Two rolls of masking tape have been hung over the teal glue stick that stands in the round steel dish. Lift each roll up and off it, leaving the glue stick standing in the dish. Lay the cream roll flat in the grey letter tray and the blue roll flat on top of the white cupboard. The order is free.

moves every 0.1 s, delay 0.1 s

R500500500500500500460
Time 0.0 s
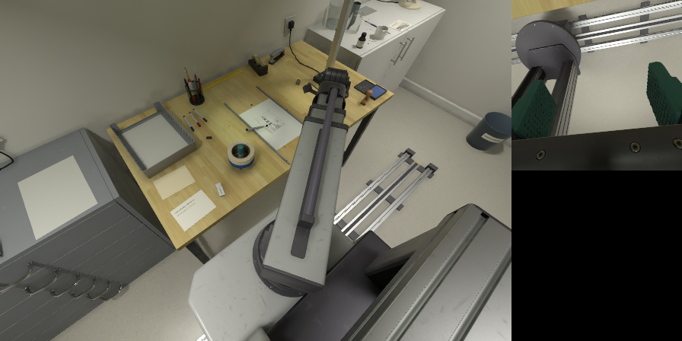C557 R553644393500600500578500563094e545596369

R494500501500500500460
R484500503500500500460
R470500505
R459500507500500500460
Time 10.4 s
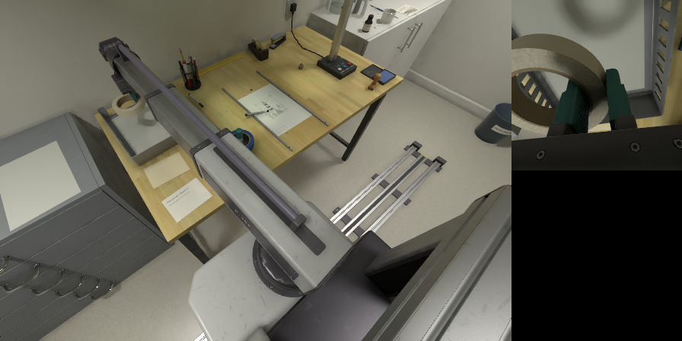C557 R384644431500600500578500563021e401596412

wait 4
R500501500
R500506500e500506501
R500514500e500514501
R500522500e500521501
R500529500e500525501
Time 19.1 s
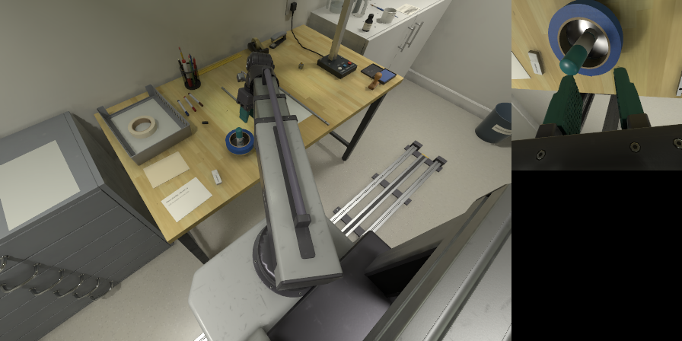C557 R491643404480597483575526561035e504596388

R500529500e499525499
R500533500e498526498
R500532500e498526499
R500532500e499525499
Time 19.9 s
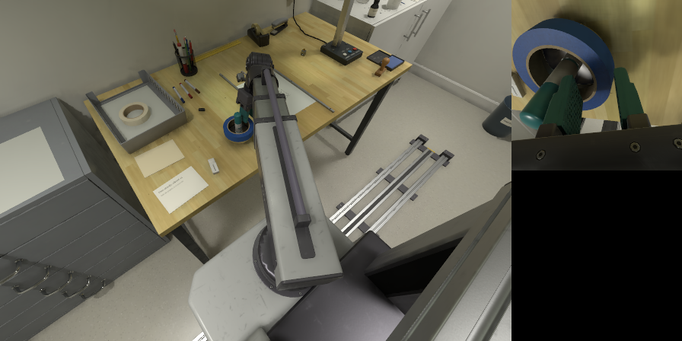C557 R491643404480597484575525561035e503596387

hold
hold
hold
hold
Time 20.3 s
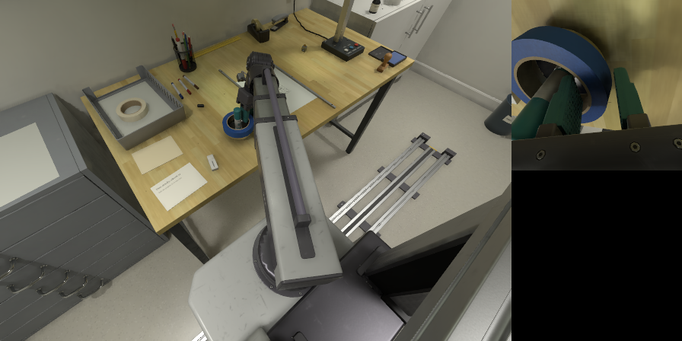C557 R491643404480597483575526561035e504596388

hold
R500500500500500500494
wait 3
R500500500500500500494
hold
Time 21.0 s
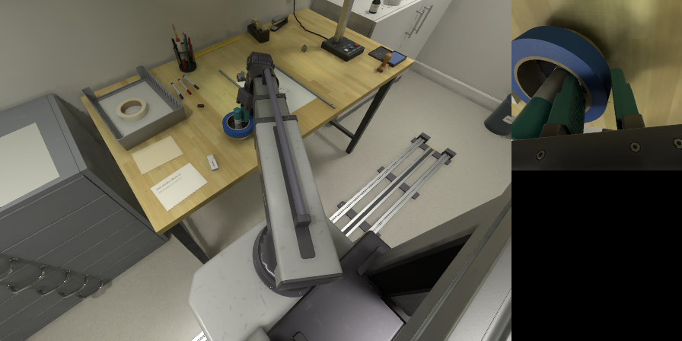C557 R491643404480597483575526561025e504596388

R500500500500500500494
hold
R500500500500500500494
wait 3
R500498500
R500493500e500493499
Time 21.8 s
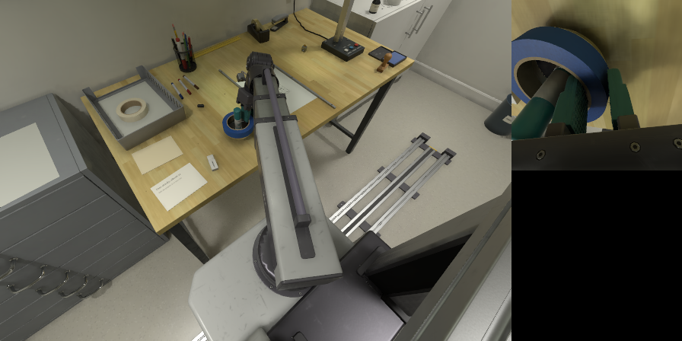C557 R491643404480597483575526561024e504596388

R500485500e500485499
R500476500e500479500
R500469500e501475501
R500467500e501474501
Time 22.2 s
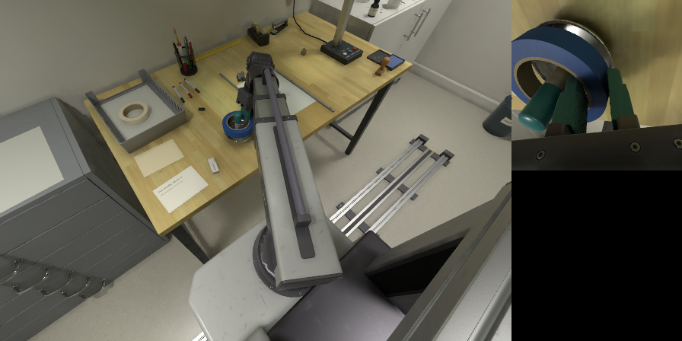C557 R491643404480596483575526561024e504596388

R500468500e501474500
R500468500e500475500
R500468500e500475500
R500469500e500475499
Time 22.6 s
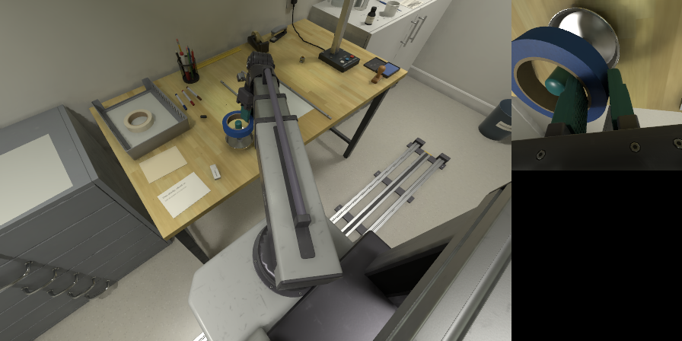C557 R491642404479596483575527560024e504596388

R500473500e499474498
R500482500e498481498
hold
hold
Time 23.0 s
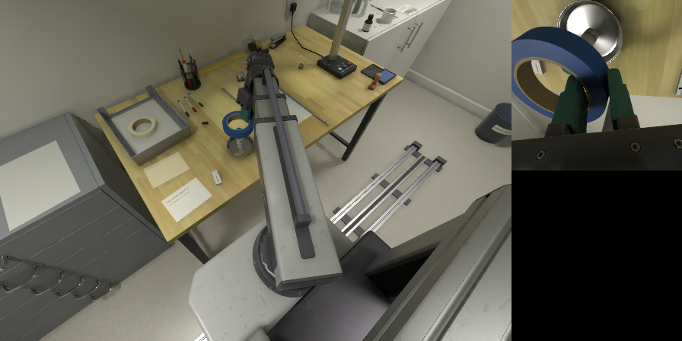C557 R491643404480597484575526561024e504596388

hold
B500499500
B500497500
B500493500
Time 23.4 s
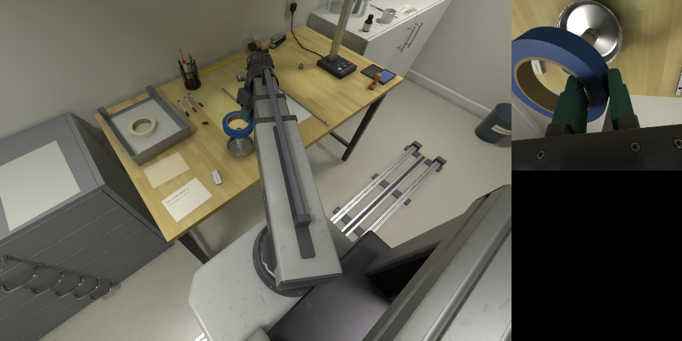C557 R491643405480597484575526561024e504596388

B500488500
B500484500
B500480500
B500477499
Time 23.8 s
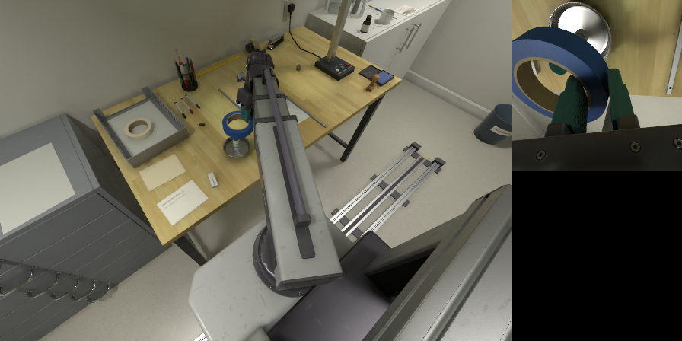C557 R491643405480597484575526561024e504596388

B500473499
B500469500
B500465500
B500462500
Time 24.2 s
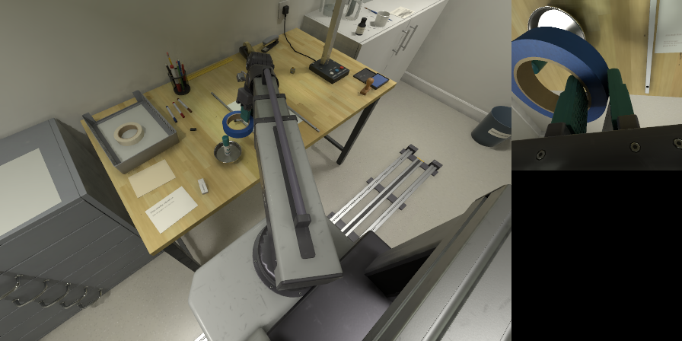C557 R491643404480597484575526561024e504596388

B501458499
B501455499
R500500500 B500451499
B500448500
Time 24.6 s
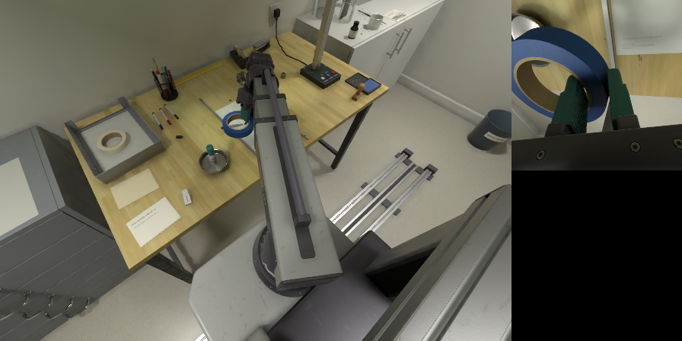C557 R491643404480597483575526561024e504596388

B500445500
B500442499
B501440499
B501436499
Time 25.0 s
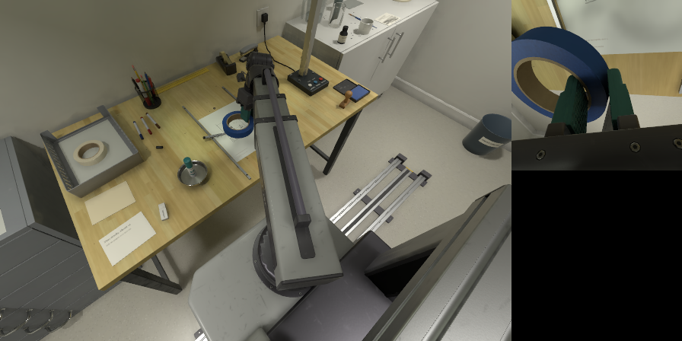C557 R491642405480597484575526561024e504596388

B500434499
B500431499
B501430499
B501428499
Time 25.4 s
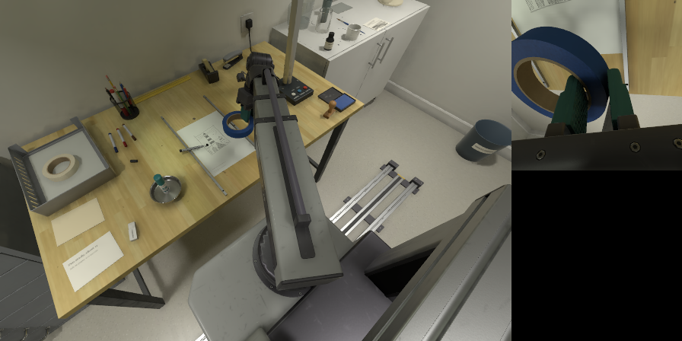C557 R491643404480597484575526561024e504596388

B501427499
B501426499
B501422499
B501421499
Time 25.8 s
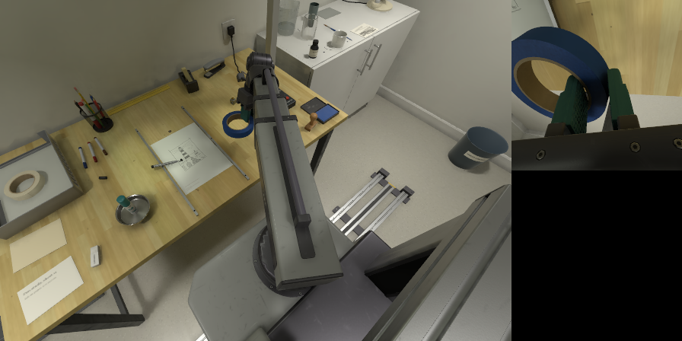C557 R491643404480597483575526561024e504596387

B501420499
B501421499
B501419499
B501420499
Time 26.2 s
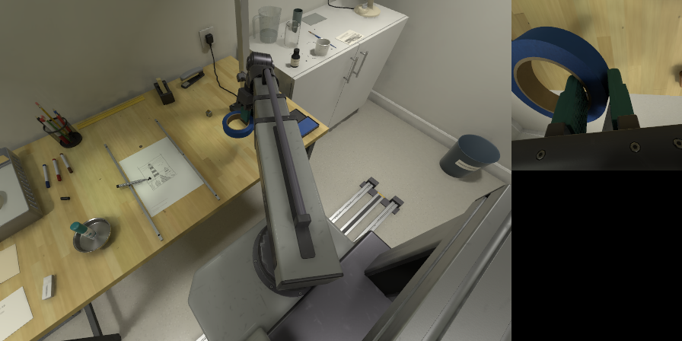C557 R491643404480597483575526561024e503596387

B502420499
B502420499
B501418499
B501419499
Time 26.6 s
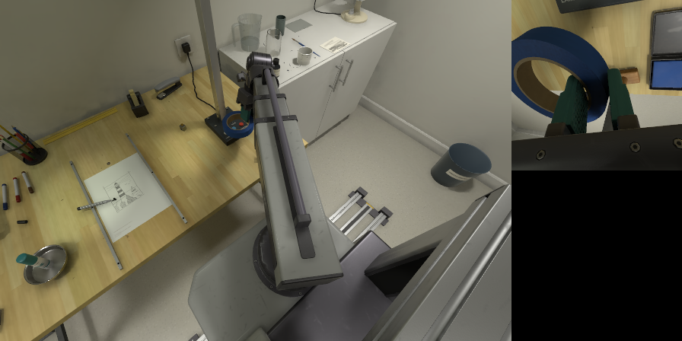C557 R491643404480597483575526561024e503596387

B502419499
B502421499
B502423499
B502423499
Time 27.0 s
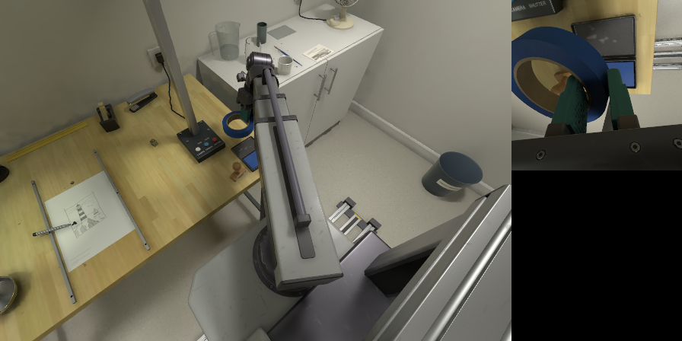C557 R491643404480597484575526561024e504596388

B501424499
B501426499
B502428499
B502430500
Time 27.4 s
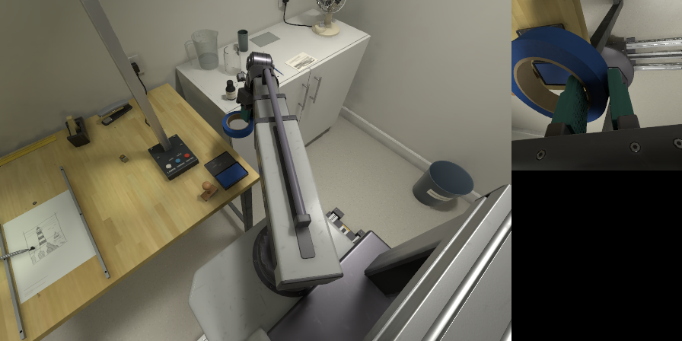C557 R491643404480597483575526561024e504596388

B502432500
B502435499
B501437499
B501438499
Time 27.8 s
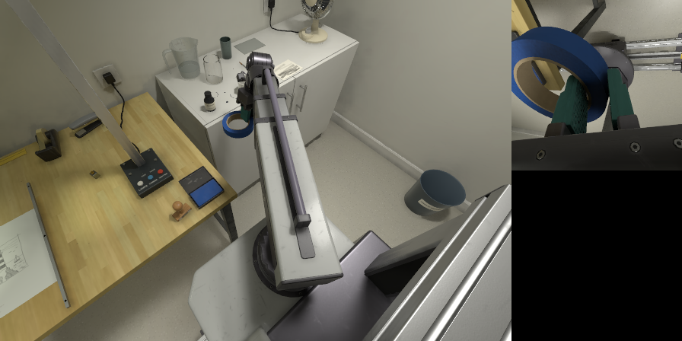C557 R491643404480597483575526561024e504596388

B502442499
B502445499
B501448500
B501451500
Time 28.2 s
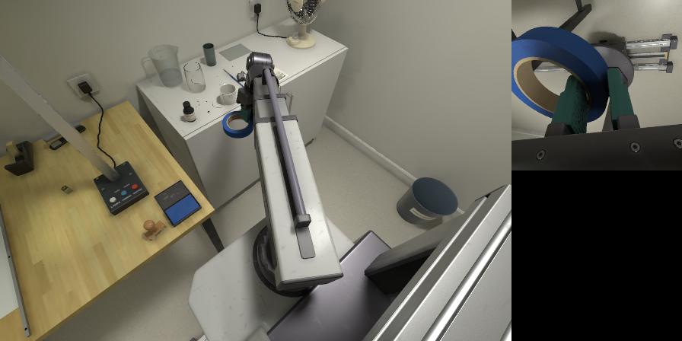C557 R491643404480597483575526561024e503596387

B502454499
B502457499
B501461499
B501464500
